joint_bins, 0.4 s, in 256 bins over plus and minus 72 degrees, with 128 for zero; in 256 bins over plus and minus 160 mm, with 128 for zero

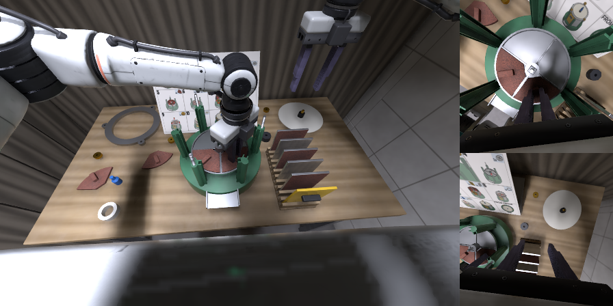R joints 105 36 -92 71 -81 100 -146, 555 -253 258, 0 0 -100, 2 -100 0, 62. L joints 98 7 -102 93 98 -78 131, 405 -31 118, 0 0 -100, 72 -69 0, 16. Torso joints 330. Base. Head -3 56. Camera 141 -4 527, 56 -3 -83, -5 -100 0

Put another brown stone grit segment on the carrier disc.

128 128 128 128 128 128 128 123 128 128 128 128 128 128 128 69 128 128 128 128 128 128
